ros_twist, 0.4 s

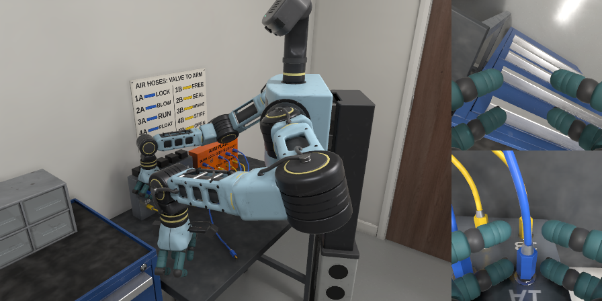R 565 -105 922, 3 -2 -100, 45 89 0, 21, tips 19 -19 109, 19 19 109, -19 19 109, -19 -19 109. L 295 372 1030, 0 -1 -100, -1 100 -1, 33, tips 19 25 110, 19 -25 110, -19 -25 110, -19 25 109. Base. Camera 84 919 1549, 17 -91 -37, -99 -17 -2

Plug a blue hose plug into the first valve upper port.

right_twist: {linear: {x: -0.012, y: 0.007, z: -0.002}, angular: {x: 0.03, y: 0.02, z: -0.03}}
right_gripper: {position: 0.023}
right_thumb: {thumb_x: 0.000, thumb_y: 0.000, thumb_z: 0.000}
right_index: {index_x: 0.000, index_y: 0.000, index_z: 0.000}
right_middle: {middle_x: 0.000, middle_y: 0.000, middle_z: 0.000}
right_ring: {ring_x: 0.000, ring_y: 0.000, ring_z: 0.000}
left_twist: {linear: {x: -0.001, y: 0.001, z: 0.000}, angular: {x: 0.00, y: 0.00, z: 0.00}}
left_gripper: {position: 0.034}
left_thumb: {thumb_x: 0.000, thumb_y: 0.000, thumb_z: 0.000}
left_index: {index_x: 0.000, index_y: 0.000, index_z: 0.000}
left_middle: {middle_x: 0.000, middle_y: 0.000, middle_z: 0.000}
left_ring: {ring_x: 0.000, ring_y: 0.000, ring_z: 0.000}
cmd_vel: {linear: {x: 0.000, y: 0.000}, angular: {z: 0.000}}
